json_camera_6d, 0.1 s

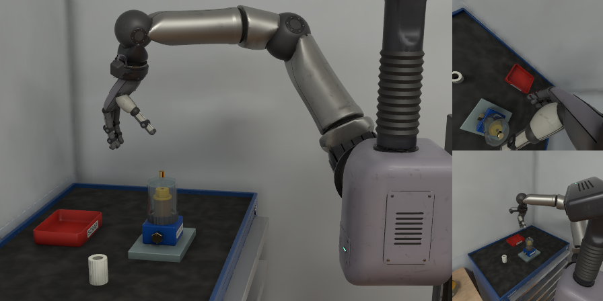R -176 -25 1319, 39 91 13, -78 25 57, 81, tips 13 -10 103, 18 89 104, 3 90 105, -11 90 102. Base. Camera 532, 0 -97 -25
{"arm": {"position": [-0.176, -0.025, 1.319], "rotation": [-0.486, 0.323, -0.812, -0.783, 0.252, 0.569], "gripper": 0.081, "thumb": [0.013, -0.010, 0.103], "index": [0.018, 0.089, 0.104], "middle": [0.003, 0.090, 0.105], "ring": [-0.011, 0.090, 0.102]}, "base": [0.000, 0.000, 0.000]}

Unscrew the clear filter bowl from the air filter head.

{"arm": {"position": [-0.146, -0.006, 1.329], "rotation": [-0.494, 0.335, -0.803, -0.819, 0.133, 0.559], "gripper": 0.081, "thumb": [0.013, -0.010, 0.103], "index": [0.018, 0.089, 0.104], "middle": [0.003, 0.090, 0.105], "ring": [-0.011, 0.090, 0.102]}, "base": [0.000, 0.000, 0.000]}
